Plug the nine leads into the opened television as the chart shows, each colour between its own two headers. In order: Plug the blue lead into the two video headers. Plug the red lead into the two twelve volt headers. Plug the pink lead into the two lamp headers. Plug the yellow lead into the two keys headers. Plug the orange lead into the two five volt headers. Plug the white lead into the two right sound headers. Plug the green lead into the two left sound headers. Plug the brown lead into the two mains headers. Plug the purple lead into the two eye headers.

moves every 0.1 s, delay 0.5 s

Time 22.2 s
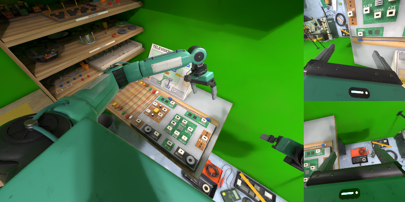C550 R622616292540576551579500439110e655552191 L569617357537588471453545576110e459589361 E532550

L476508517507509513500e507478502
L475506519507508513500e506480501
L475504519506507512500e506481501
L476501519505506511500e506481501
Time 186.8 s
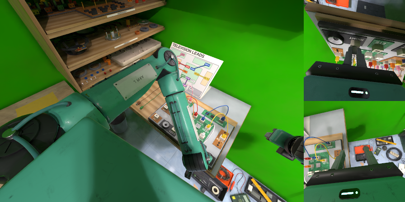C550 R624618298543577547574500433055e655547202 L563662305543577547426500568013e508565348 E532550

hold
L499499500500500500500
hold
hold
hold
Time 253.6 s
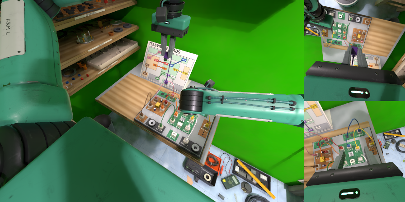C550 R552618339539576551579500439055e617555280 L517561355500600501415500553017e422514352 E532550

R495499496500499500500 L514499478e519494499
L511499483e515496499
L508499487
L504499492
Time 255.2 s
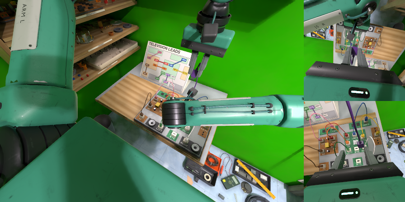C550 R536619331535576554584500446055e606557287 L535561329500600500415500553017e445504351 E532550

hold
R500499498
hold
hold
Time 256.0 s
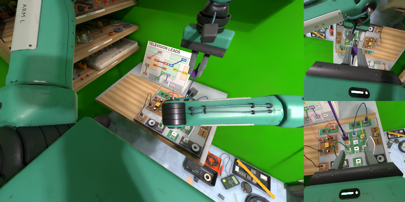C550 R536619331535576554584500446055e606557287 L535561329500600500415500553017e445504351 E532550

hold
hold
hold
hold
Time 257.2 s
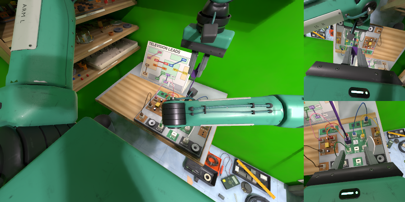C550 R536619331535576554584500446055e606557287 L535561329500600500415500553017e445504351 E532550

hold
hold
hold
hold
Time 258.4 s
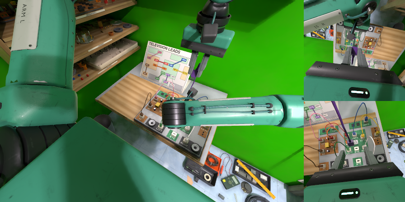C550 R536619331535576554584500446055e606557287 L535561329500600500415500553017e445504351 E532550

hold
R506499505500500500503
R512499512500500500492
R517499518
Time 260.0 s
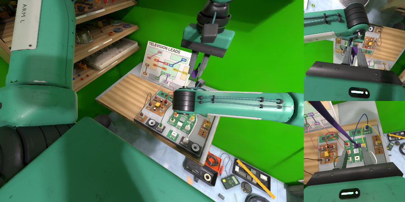C550 R546619343535577554584500446040e612556283 L535561329500600500415500553017e445504351 E532550

R499505497 L497507501
R497512496499499500500 L494516505501500500500
R496520496 L490527511503501499500
R495526495499500500500 L486535516504500498500e484517508
R494530494498500501500 L483541518503500497500e480521508
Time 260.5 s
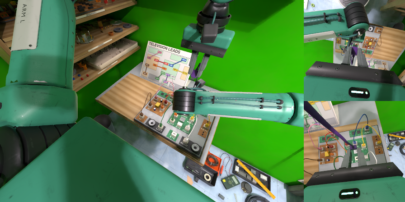C550 R546619342535576554584501446017e612556283 L535561329500600500415500553017e445504351 E532550

R495531494498500501500 L481543519503500497500e480523508
R496530495 L481543518504500498500
R497530495499500501500 L483543518504500498500
R499530496 L486541516504500498500
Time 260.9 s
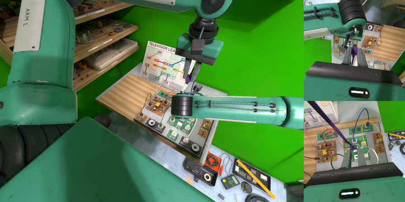C550 R544625341534577554584500446017e611559284 L532570333501600503416500554017e442508353 E532550

R499531498 L487540515504500498500e488521505
R500529498499500500500 L488538513504501498500e489519504
R501524498 L489534511503500498500e489519504
R501517498 L492524507502500499500e494514503
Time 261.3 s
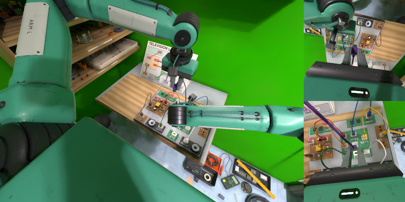C550 R542639340534579552584499446017e609568285 L524589341505600507416500554017e433517356 E532550

R500509498 L496514503e499507502
R500505498 L499507501501500500500
R500503498 L500504500501500500500
hold
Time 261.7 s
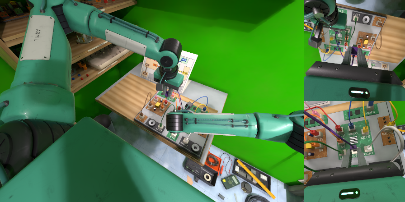C550 R542651339533579551584499446017e607576284 L519605348508599512416500554017e427526358 E532550

R500500499
hold
hold
hold
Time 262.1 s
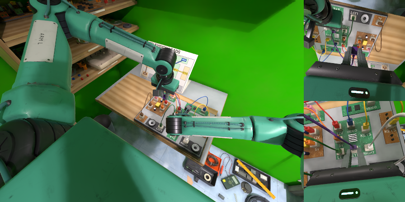C550 R542657339533580550584499446017e606579284 L516613351509599514416500554017e425530359 E532550

R500499499
R500500500
R500502500
R500504499
R500505499
R500505499
R500505498
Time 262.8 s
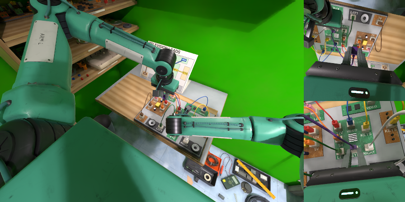C550 R542657339533580551584499446017e606579284 L516614351509599514416500554017e425531359 E532550

R501505498
R501506498
R501508498
R501509498
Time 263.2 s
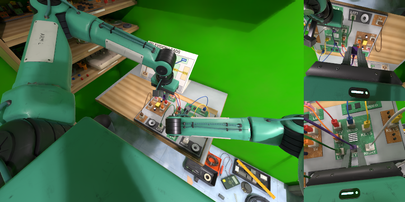C550 R542659339533580551584499446017e606580284 L516614351509599514416500554017e425531359 E532550

R501508498
R501499499
hold
hold
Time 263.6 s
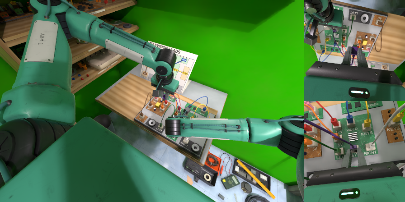C550 R542660340533579551584499446017e605582284 L516614351509599514416500554017e425531360 E532550

R500499499501500500500
hold
hold
R501500499
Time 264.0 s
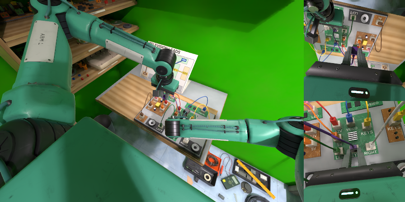C550 R542662340533579551584499446017e605582285 L516614351509599514416500554017e425531360 E532550

R501501499
hold
hold
R501501499499500500500
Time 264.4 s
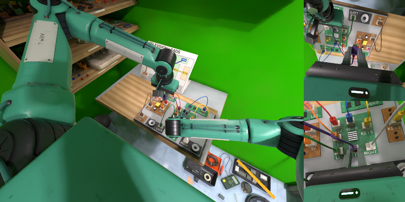C550 R542661339533579551584499446017e605582284 L516614351509599514416500554017e425531360 E532550

R500499499500500500500
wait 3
R501499499500500500515
R501499499500500500513
hold
hold
R499496497
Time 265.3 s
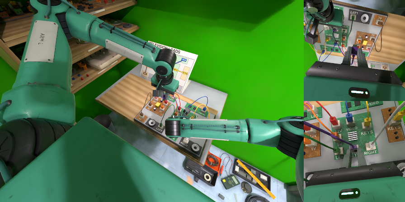C550 R542661339533579551584499446017e605582284 L516614351509599514416500554017e425531359 E532550

R497489494
R496481492
R496472492
R497464494
R498453497
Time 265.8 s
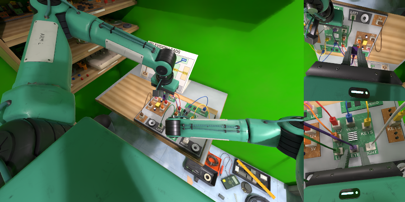C550 R542661339533579551584499446030e605582284 L516614351509599514416500554017e425531359 E532550

R502445498500500500505
R512442497
R525449493500500500503 L502501496501500499500
R541462489 L506507489504500498500
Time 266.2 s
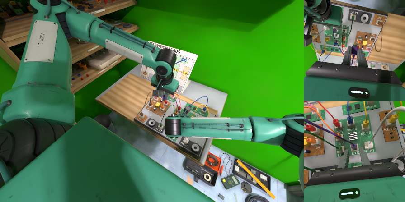C550 R541654337533579551584499446030e606579284 L516614351509599514416500554017e425531359 E532550

R552476486501500499505 L511515481507500496500
R559488485 L516524474511500493500
R560495485501501500504 L519528470513500492500
R560496484501501500500e540491450 L520529467514500491500
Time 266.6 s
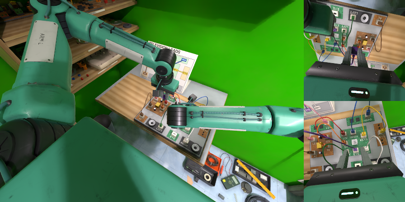C550 R542632336533579551584499446035e611566284 L516614351509599514416500554017e425531359 E532550

R560495484501500499505e538489446 L520529467514500491500
R558496484e533492445 L518529468513500491500
R556496484501500499504e528495445 L516531471512500491500
R551496485e522497449 L512531479509500493500
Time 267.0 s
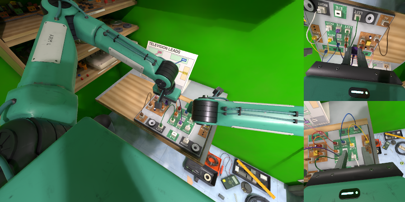C550 R563620332533579552585499447041e628557270 L520620344515596524416499554017e432533362 E532550

R544495487e517497454 L506531488507500495500
R531497491e511498467 L501532496505500497500
R518498494e505500482 L498531499503500498500e499537499
R507498498e502499493 L498524501e490534499
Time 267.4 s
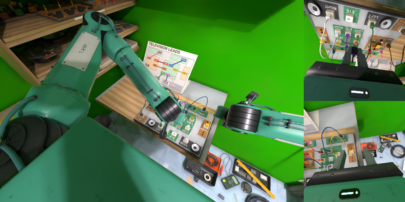C550 R588619325534578553584500446050e644553247 L529634331526587543416499554017e455545366 E532550

R500499500500501500504 L498517501501500499500
R498499500 L499510500
R499499499501500500497 L499504499
L499501499
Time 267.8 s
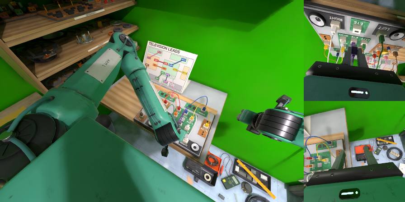C550 R607617320534577554584500446054e652551228 L532647325532579552416500553017e469561365 E532550

hold
hold
hold
hold
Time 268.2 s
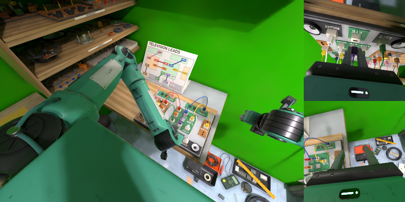C550 R609618320534577553584500446058e653552225 L532656325534578553415500553017e467572364 E532550

hold
hold
hold
R498499500 L498500500
hold
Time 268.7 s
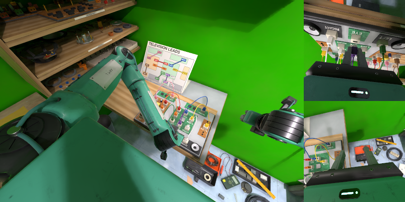C550 R609618320534577554584500446055e653552225 L532656326533578553416500553017e467572364 E532550

R498499500
hold
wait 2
L499499498
L500500497
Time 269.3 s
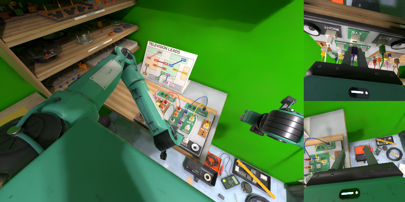C550 R609618320534577554584500446055e652552226 L532656326533578553416500553017e467572364 E532550

L500502497
L500504498
L499505499
L499505500e496508499
L499505500e494510499
L499505499e495509499
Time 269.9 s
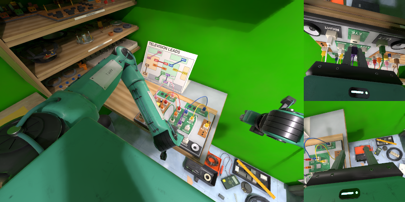C550 R609618320534577554584500446055e652552226 L532656325533578553415500553017e467572364 E532550

L499506499e496508499
L499507499e496508499
L499508499e496508499
L499508499
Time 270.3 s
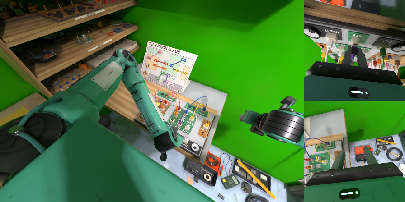C550 R609618320534577554584500446055e652552226 L532659325533578553415500553017e467575364 E532550

L499499499500500500500
hold
hold
hold
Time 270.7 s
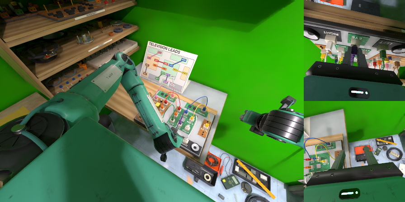C550 R609618320534577554584500446055e653552226 L532660325534577554415500553017e465578363 E532550

hold
hold
L500500499499501500500
L500501499
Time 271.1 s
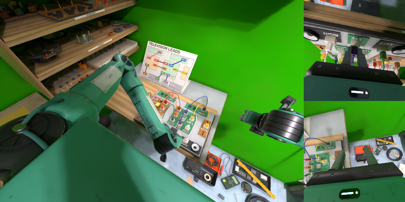C550 R609618320534577554584500446055e652552226 L532661325534577554415500553017e465579363 E532550

hold
L500501499500500500500
hold
hold
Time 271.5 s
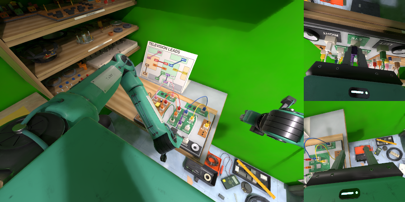C550 R609617320534577554584500446055e652552226 L532661325534577554415500553017e465579363 E532550

L499499499500500500500
hold
hold
hold
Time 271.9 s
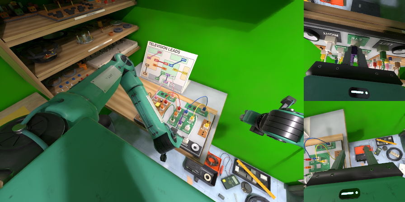C550 R609618320534577554584500446055e653552226 L532661325534577554416500554017e465579363 E532550

L500499499500500500514
L500499499500500500513
hold
L499500500
L498497498
L495491494
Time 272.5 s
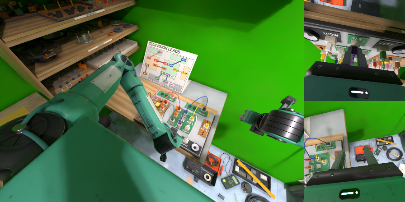C550 R609618320534577554584500446055e652552226 L532661325534577554416499554017e464579363 E532550

L494483491499500500500
L494474491e498485504
L494466495498500501504e496476505
L492458501496500503500e485467507
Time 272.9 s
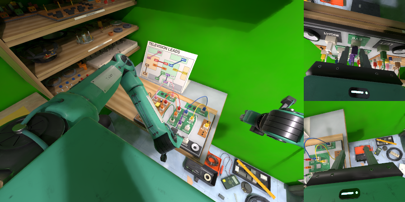C550 R609618320534577554584500446055e652552226 L532661325534577554416499554030e464579363 E532550

L485456511495500503500e468460507
L473463524494500503500e443458505
Re500500501 L464474534494500504505e425462500
L461481540494500504500e417468492
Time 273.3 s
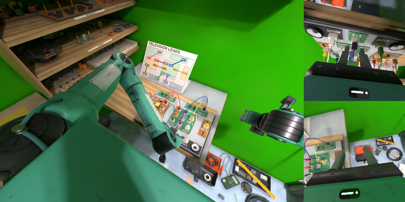C550 R609618320534577554584500446055e653552226 L530654322534578553416500554030e464577364 E532550

L462485541494500504504e420475484
L462488541494500504500e422481478
L462488541495500503504e430488472
L462488542495500503500e438491470
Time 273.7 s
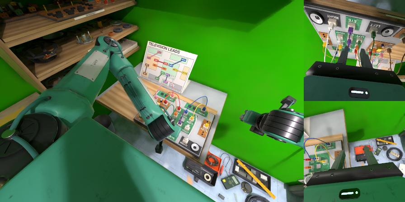C550 R609618320534577554584501446055e652552226 L523637327530583547416500554034e450561367 E532550

L462488543495499504504e445498470
L461488542495500504500e454508470
L461489541494500504504e460512472
R500499499 L461487541495500504500e472506477
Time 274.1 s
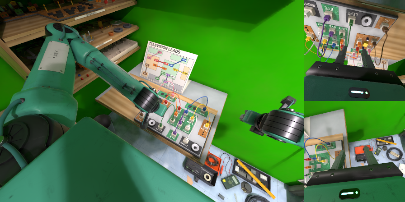C550 R609618320534577554584500446055e653552226 L508630345525588539416500554043e415549360 E532550

L463487538495500504504
L465488536495500504500
L471490531496500503500
L479492522498500502500
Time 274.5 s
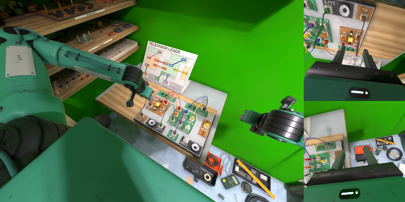C550 R609617320534577554584500446055e653552226 L491625363521592532416501554051e390549346 E532550

L487495513499500502500
L494497504
L499498500500500501504
hold
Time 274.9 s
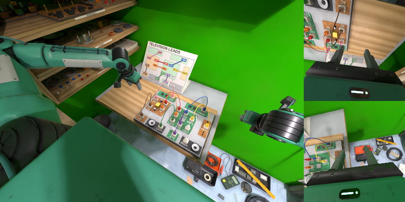C550 R609618320534577554584500446055e653552226 L477621378517595524416501554059e379552337 E532550

hold
hold
L500499498501500500504
L500499498501500500504
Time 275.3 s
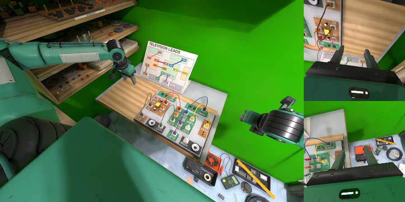C550 R609618320534577554584500446055e653552226 L468619387514597521416501554059e377552335 E532550

L500499499500500500497
hold
hold
hold
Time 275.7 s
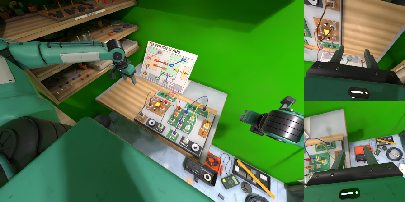C550 R609618320534577554584500446055e653552226 L468619387514597521416500554059e378552335 E532550

hold
hold
L501499498
L501499497
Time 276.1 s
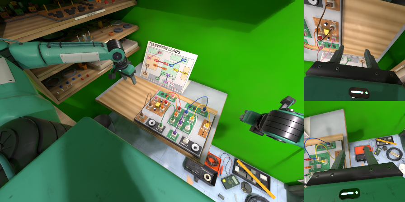C550 R609618320534577554584500446055e653552226 L468619387514597521416500554060e378552335 E532550

L501498498
hold
hold
hold
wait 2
